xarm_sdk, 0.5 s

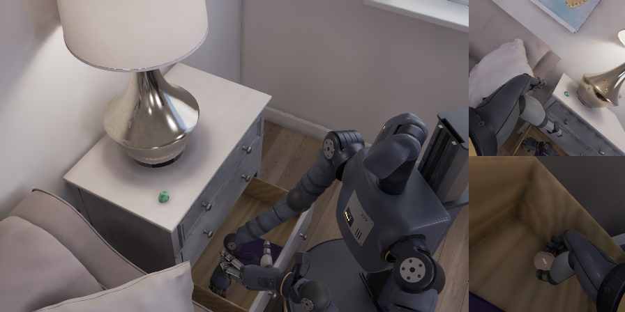R 461 -197 190, 0 0 -100, 65 76 0, 40, tips 15 15 124, 21 69 126, 4 70 125, -12 64 122, -28 65 109. L 470 43 895, 0 -94 -34, -100 0 -1, 96, tips 15 12 123, 21 -106 124, 4 -106 125, -13 -107 122, -28 -104 102. Camera 692 661 2007, -19 -63 -75, -96 28 1
right.set_servo_cartesian([461.1, -197.1, 189.7, -179.9, -0.1, 139.5])
right.set_gripper_position(350)
right.move_thumb(14.9, 15.0, 124.3)
right.move_index(21.2, 68.9, 125.6)
right.move_middle(3.5, 70.1, 125.0)
right.move_ring(-12.3, 63.9, 121.6)
right.move_little(-27.9, 65.1, 109.4)
left.set_servo_cartesian([470.2, 43.0, 894.9, -178.9, -69.9, -90.8])
left.set_gripper_position(850)
left.move_thumb(15.1, 12.0, 123.1)
left.move_index(21.1, -105.7, 124.2)
left.move_middle(4.0, -106.2, 125.3)
left.move_ring(-12.5, -106.9, 121.6)
left.move_little(-28.1, -104.4, 102.2)

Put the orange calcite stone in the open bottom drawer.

right.set_servo_cartesian([461.9, -198.3, 167.4, -179.9, 0.2, 139.5])
right.set_gripper_position(217)
right.move_thumb(13.7, 37.2, 120.3)
right.move_index(20.9, 59.1, 123.3)
right.move_middle(3.9, 61.2, 121.5)
right.move_ring(-11.9, 60.8, 120.8)
right.move_little(-27.9, 65.0, 109.4)
left.set_servo_cartesian([470.0, 43.2, 895.0, -178.9, -69.9, -90.9])
